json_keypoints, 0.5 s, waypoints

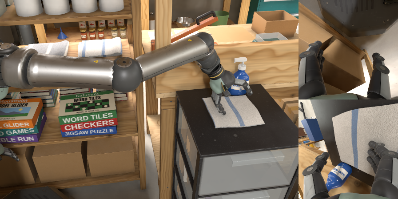R 664 -716 933, 39 -42 -82, -56 60 -57, 102, tips 0 -61 145, 23 59 146, 0 59 146, -23 59 146. L 98 244 439, 9 0 -100, -97 21 -9, 126, tips 0 75 145, 23 -74 147, 0 -74 147, -23 -74 147. Camera -237 -1004 1571, 64 50 -58, 61 -79 -1
{"right": {"points": [617.4, -666.0, 1031.3, 698.2, -753.1, 967.9, 630.0, -679.3, 897.9], "thumb": [0.0, -61.3, 145.2], "index": [23.0, 58.7, 146.4], "middle": [0.0, 58.9, 146.3], "ring": [-23.0, 58.9, 146.3]}, "left": {"points": [86.9, 244.5, 558.2, 26.6, 259.9, 432.2, 168.7, 228.7, 445.1], "thumb": [0.0, 75.3, 145.1], "index": [23.0, -73.6, 146.7], "middle": [0.0, -73.6, 146.7], "ring": [-23.0, -73.6, 146.7]}}

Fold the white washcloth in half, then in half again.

{"right": {"points": [584.1, -639.5, 1027.3, 666.7, -726.4, 964.5, 596.3, -651.8, 893.1], "thumb": [0.0, -61.1, 145.5], "index": [23.0, 61.5, 146.3], "middle": [0.0, 61.1, 146.5], "ring": [-23.0, 61.1, 146.3]}, "left": {"points": [86.7, 244.5, 558.0, 26.6, 259.8, 432.0, 168.7, 228.6, 445.1]}}
